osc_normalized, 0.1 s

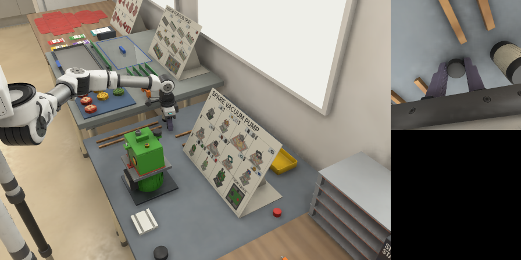R 795 266 15, 0 0 -100, 25 97 0, 29. Base. Camera 312 -935 953, 36 71 -60, 88 -48 -3

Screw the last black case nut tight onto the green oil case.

[0.000, 0.001, 0.049, 0.000, 0.001, 0.014, 1.00, 0.000, 0.000, 0.000]
